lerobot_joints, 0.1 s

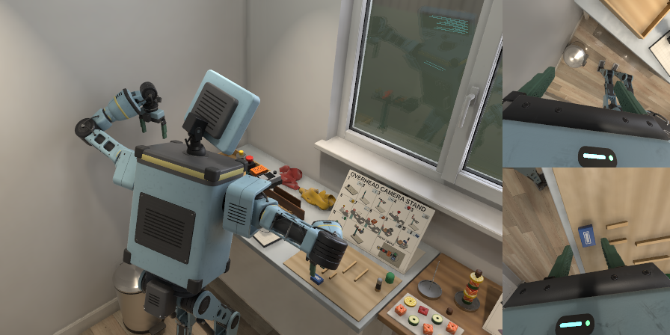R joints 97 112 -112 134 67 -62 -44, 199 -476 76, 0 0 -100, 95 -32 0, 53. L joints 160 82 -106 119 -68 114 -139, 333 420 405, 0 1 -100, 1 -100 -1, 110. Torso joints 450. Base. Camera -996 -820 1370, 73 40 -55, 48 -88 0
{"right_j1.pos": 97.1, "right_j2.pos": 111.8, "right_j3.pos": -112.1, "right_j4.pos": 134.4, "right_j5.pos": 67.3, "right_j6.pos": -61.9, "right_j7.pos": -43.7, "right_grip.pos": 49, "left_j1.pos": 159.8, "left_j2.pos": 82.0, "left_j3.pos": -106.3, "left_j4.pos": 119.0, "left_j5.pos": -68.3, "left_j6.pos": 114.4, "left_j7.pos": -139.0, "left_grip.pos": 100, "t1.pos": 450.2, "forward.pos": 0.0, "left.pos": 0.0, "turn_left.pos": 0.0}

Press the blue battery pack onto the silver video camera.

{"right_j1.pos": 96.3, "right_j2.pos": 109.7, "right_j3.pos": -114.5, "right_j4.pos": 132.6, "right_j5.pos": 65.2, "right_j6.pos": -59.2, "right_j7.pos": -41.3, "right_grip.pos": 49, "left_j1.pos": 159.8, "left_j2.pos": 81.9, "left_j3.pos": -106.3, "left_j4.pos": 119.0, "left_j5.pos": -68.3, "left_j6.pos": 114.3, "left_j7.pos": -139.0, "left_grip.pos": 100, "t1.pos": 450.2, "forward.pos": 0.1, "left.pos": 0.0, "turn_left.pos": 0.0}
